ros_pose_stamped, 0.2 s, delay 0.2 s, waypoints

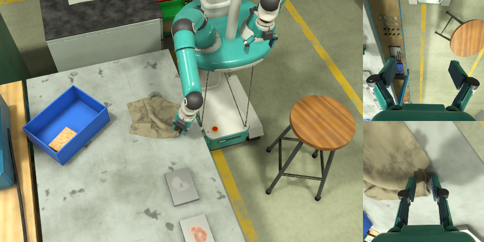R 538 -423 882, -15 -19 -97, 69 68 -24, 31. L 435 -63 1151, 0 0 -100, 0 100 0, 96. Camera 1357 -680 2222, -53 17 -83, 30 96 1
right_pose: {position: {x: 0.5376, y: -0.4227, z: 0.8823}, orientation: {x: -0.380, y: -0.917, z: 0.119, w: 0.034}}
right_gripper: {position: 0.0308}
left_pose: {position: {x: 0.4345, y: -0.0634, z: 1.1512}, orientation: {x: 0.000, y: -1.000, z: 0.000, w: 0.001}}
left_gripper: {position: 0.0960}

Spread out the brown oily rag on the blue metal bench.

right_pose: {position: {x: 0.5422, y: -0.4244, z: 0.8923}, orientation: {x: -0.383, y: -0.916, z: 0.118, w: 0.034}}
right_gripper: {position: 0.0404}
left_pose: {position: {x: 0.4341, y: -0.0634, z: 1.1517}, orientation: {x: 0.000, y: -1.000, z: 0.000, w: 0.000}}
